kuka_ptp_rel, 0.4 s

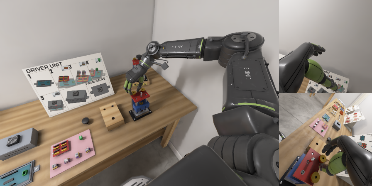R joints 113 53 -124 89 -32 61 100, 466 -212 187, -1 11 -99, -6 99 11, 30, tips 15 24 124, 23 69 126, 6 69 125, -10 42 59, -22 40 54. L joints 104 56 -33 126 66 -93 106, 399 192 608, 65 -64 -41, -76 -54 -37, 96, tips 15 12 123, 21 -106 124, 4 -106 125, -13 -107 122, -28 -104 102. Torso joints 473. Base. Head -29 45. Camera 94 -40 584, 62 -34 -71, -48 -88 0

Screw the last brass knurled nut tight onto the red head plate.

R: PTP_REL {A1 -6.99, A2 -19.21, A3 4.03, A4 -23.41, A5 -1.93, A6 36.45, A7 -37.52}
R: GRIP(29.5)
R: SET_middle({middle_x 0.0, middle_y -1.3, middle_z -0.1})
R: SET_ring({ring_x 0.1, ring_y -0.8, ring_z 4.4})
R: SET_little({little_x -0.7, little_y 0.3, little_z 1.0})
L: PTP_REL {A1 0.39, A2 -0.12, A3 0.06, A4 0.04, A5 0.19, A6 -0.34, A7 0.10}
